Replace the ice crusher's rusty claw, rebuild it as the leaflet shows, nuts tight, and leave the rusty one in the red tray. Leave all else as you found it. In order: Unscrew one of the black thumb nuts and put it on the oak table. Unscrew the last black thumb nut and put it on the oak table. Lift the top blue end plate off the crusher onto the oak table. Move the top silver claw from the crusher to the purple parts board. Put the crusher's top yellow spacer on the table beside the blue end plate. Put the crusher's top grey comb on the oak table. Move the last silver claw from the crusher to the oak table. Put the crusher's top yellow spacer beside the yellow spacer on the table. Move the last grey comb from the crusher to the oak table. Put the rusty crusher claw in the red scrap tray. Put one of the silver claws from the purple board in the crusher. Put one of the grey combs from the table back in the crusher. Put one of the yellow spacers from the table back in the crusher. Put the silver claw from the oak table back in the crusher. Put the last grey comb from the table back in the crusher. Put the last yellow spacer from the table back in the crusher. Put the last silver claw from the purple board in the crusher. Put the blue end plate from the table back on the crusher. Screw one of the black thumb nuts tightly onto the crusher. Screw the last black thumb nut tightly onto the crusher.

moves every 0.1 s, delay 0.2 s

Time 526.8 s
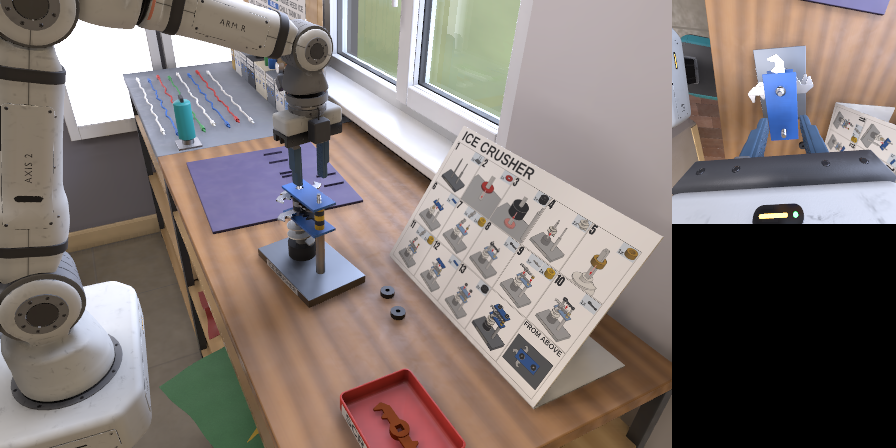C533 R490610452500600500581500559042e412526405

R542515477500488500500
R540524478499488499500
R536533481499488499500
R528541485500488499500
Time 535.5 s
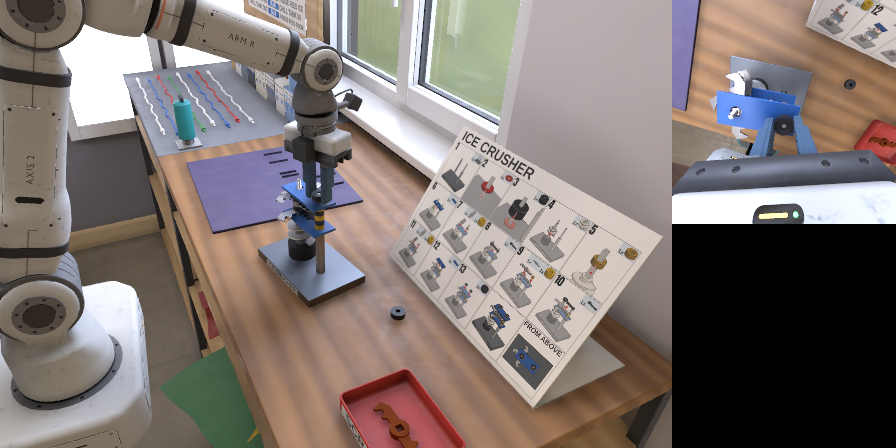C533 R492617446500600500571500430025e415526404

R500501500501552500500
R500501500501552500500
R500501500501552500500
R500501500501552500500
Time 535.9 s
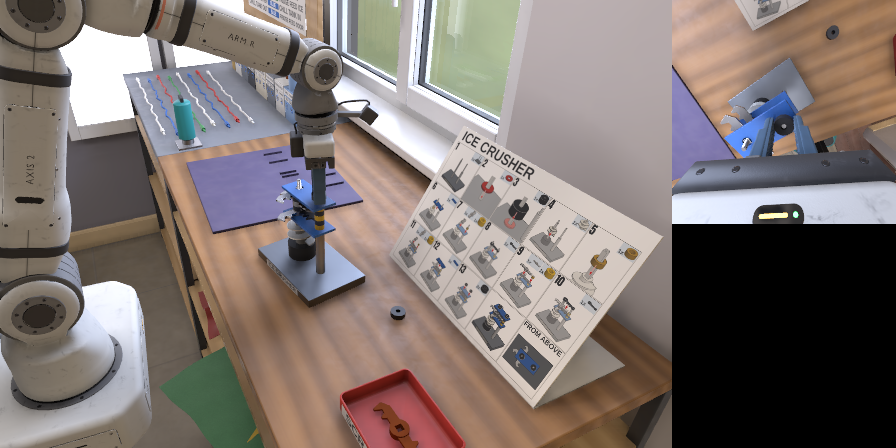C533 R492617446500600499501499400025e415526404

R500501500501552500500
R500501500501552500500
R500501500501552499500
R500500500501552499500
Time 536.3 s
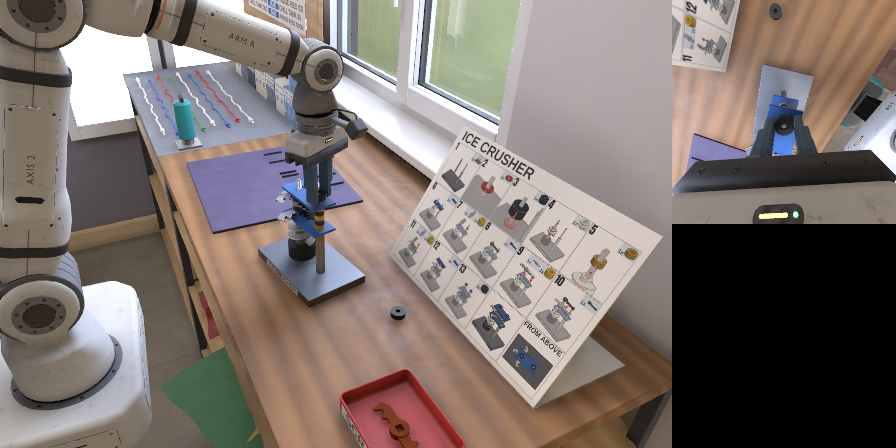C533 R492617446500600499431499428025e415526404

R500500500501552500500
R500500500501552499500
R500500500501551499500
R500500500501551500500
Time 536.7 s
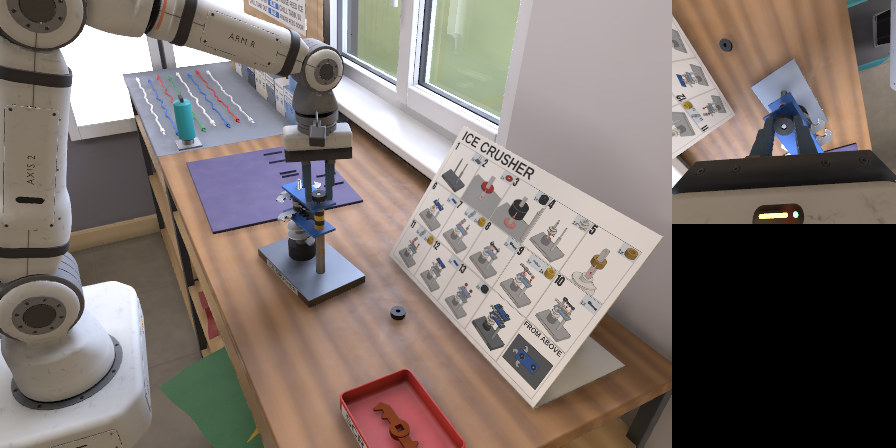C533 R492617446499600499400499497025e415526404

R500500500501548500500
R500500500501530499500
R500500500501511499500
hold
